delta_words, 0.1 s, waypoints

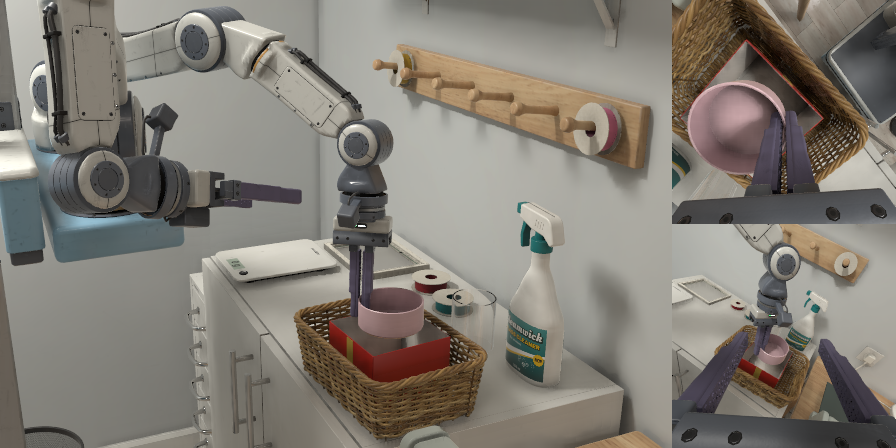R -87 314 1012, 69 29 66, 72 -26 -64, 80. L 34 529 1155, -3 99 -14, -98 0 20, 4. Camera 663, 0 33 95, 100 0 0

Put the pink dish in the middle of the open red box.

R right 0 L down 74 near 1 tipaway 0 close 3
